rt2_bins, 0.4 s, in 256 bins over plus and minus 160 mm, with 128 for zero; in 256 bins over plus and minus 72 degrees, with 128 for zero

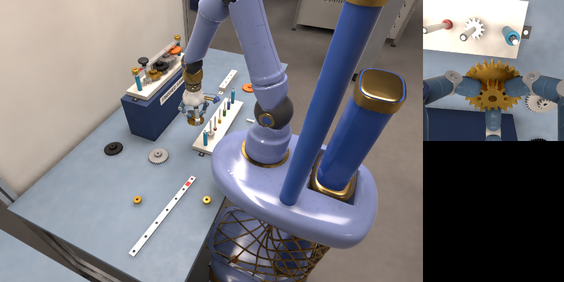R 378 -77 138, 0 1 -100, 36 93 1, 28, tips 0 -23 132, 19 10 132, -18 10 132. Base. Camera -44 604 822, 32 -62 -71, -89 -45 0

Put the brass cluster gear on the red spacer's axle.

0 98 71 134 128 127 131 232 128 128 128 128 128 128 128 128 128 128 128 128
